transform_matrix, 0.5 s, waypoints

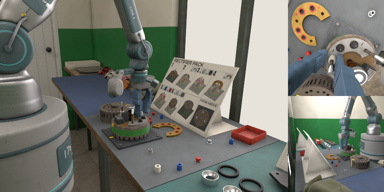R 401 229 84, 0 0 -100, -83 -56 1, 22. Camera 328 -632 399, 10 96 -27, 99 -11 0
matrix: 0.557 -0.830 -0.005 0.401 -0.830 -0.557 -0.004 0.229 0.001 0.006 -1.000 0.084; gripper: 0.022

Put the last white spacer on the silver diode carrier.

matrix: 0.554 -0.833 -0.005 0.403 -0.833 -0.554 -0.005 0.225 0.001 0.007 -1.000 0.149
